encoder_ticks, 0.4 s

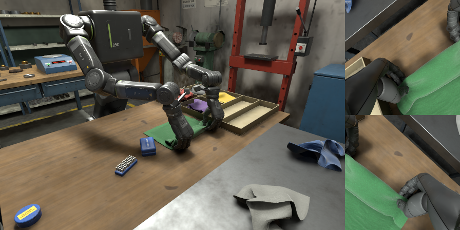R joints 50 7 -37 51 34 -76 20, 571 -94 825, -40 9 -91, 91 11 -39, 3, tips 17 42 122, 20 61 125, 3 60 125, -13 56 122, -28 57 110. L joints 51 7 -41 51 36 -75 22, 571 89 823, -40 -10 -91, -92 11 39, 6, tips 15 -37 123, 21 -58 125, 4 -58 125, -13 -55 122, -28 -56 110. Torso joints 370. Base. Camera 1051 -616 1272, -64 64 -42, 71 70 -2
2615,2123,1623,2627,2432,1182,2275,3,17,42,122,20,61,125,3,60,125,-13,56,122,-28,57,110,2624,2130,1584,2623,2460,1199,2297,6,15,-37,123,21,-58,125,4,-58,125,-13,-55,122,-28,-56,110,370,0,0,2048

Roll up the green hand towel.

2614,2125,1625,2628,2417,1235,2270,0,19,64,112,20,43,119,4,50,122,-13,54,122,-28,56,110,2622,2133,1586,2625,2445,1250,2293,0,19,-66,110,20,-41,119,5,-50,121,-12,-52,121,-28,-55,110,370,0,0,2048
